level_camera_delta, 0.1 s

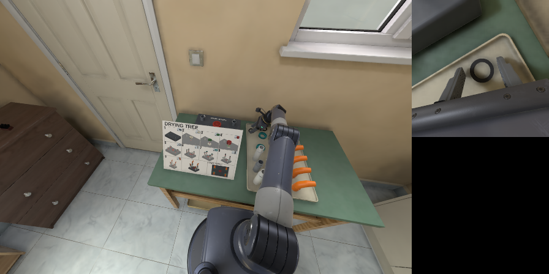R 340 742 686, -43 88 19, 41 0 91, 58. Base. Head 10 51. Camera 769, 0 77 63, 100 0 0

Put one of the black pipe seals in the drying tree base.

R500506500 B500500500
